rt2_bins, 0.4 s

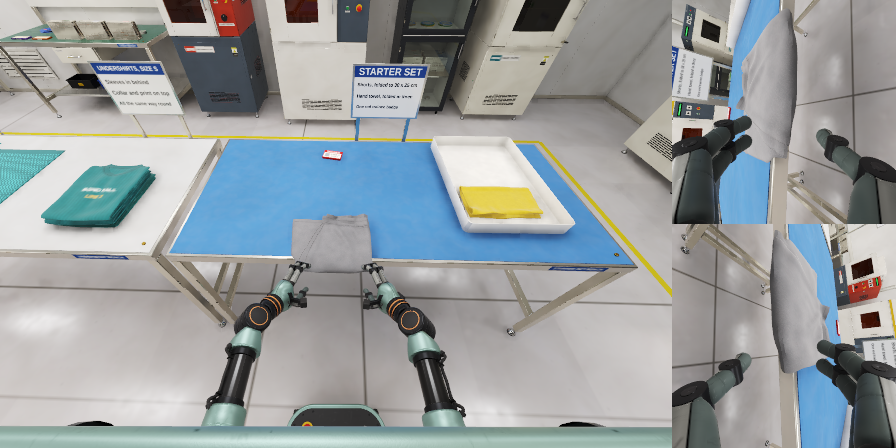R 511 -101 42, 78 40 -49, 53 -2 85, 72, tips 0 -45 146, 12 44 147, -12 44 147. L 516 102 42, 76 -43 -49, -54 2 -84, 71, tips 0 45 146, 12 -43 147, -12 -44 147. Base. Head 0 50. Camera 128 0 781, 64 0 -77, 0 -100 0

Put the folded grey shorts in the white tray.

0 142 128 109 124 103 122 90 128 125 128 128 131 128 128 131 128 141 124 108 130 103 134 90 128 130 128 128 126 128 128 126 128 128 128 128 128 128
